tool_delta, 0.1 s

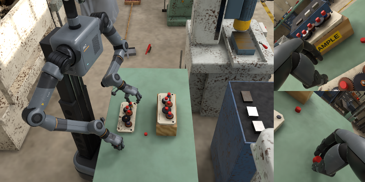R -188 1323 865, 0 100 0, 97 0 -24, 16, tips 16 27 124, 25 59 125, 6 59 125, -13 40 67. L -87 1212 1140, 4 100 2, -100 4 4, 37, tips 17 -20 123, 26 -73 125, 6 -73 124, -13 -41 66. Base. Camera 1358, -4 70 71, 100 5 0

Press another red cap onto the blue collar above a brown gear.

R514501463499501500485t504531489i499485494m500489494r500500497 L483455479499500500499t500500500i500500500m500500500r500500501 B500500500
